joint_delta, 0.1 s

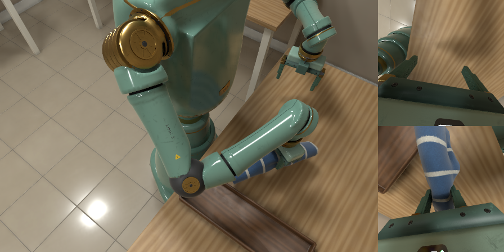R joints 45 21 -58 107 102 -140 59, 386 -82 123, 1 0 -100, -87 49 0, 43. L joints 26 48 -42 133 105 -136 31, 303 228 131, 0 -1 -100, 99 17 0, 110. Torso joints 448. Base. Camera 407 -533 878, -33 43 -84, 80 60 0

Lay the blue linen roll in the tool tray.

R507544509517524510559497 L501500500500500500501500 B500500500
